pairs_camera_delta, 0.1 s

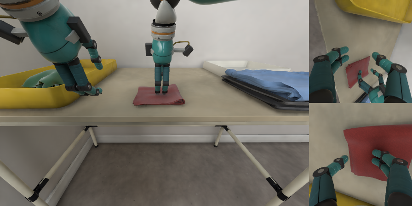R 21 -68 389, 0 69 73, 0 73 -69, 57, tips 0 -39 145, 12 36 146, -12 35 147. L -147 -66 274, 0 37 93, 0 -93 37, 55, tips 0 37 146, 12 -36 147, -12 -36 147. Base. Head 0 29. Camera 156, 0 -88 -48

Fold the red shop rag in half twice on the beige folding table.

R: position x=+1 y=+7 z=-6 rotation rx=+0.0 ry=+0.0 rz=-0.1 grip=+5 thumb thumb_x=+0 thumb_y=+0 thumb_z=+0 index index_x=+0 index_y=+4 index_z=+1 middle middle_x=+0 middle_y=+5 middle_z=+1 | L: position x=+0 y=+0 z=+0 grip=+1 thumb thumb_x=+0 thumb_y=+0 thumb_z=+0 index index_x=+0 index_y=+0 index_z=+0 middle middle_x=+0 middle_y=+0 middle_z=+0 | head pan=+0.0 tilt=+0.1
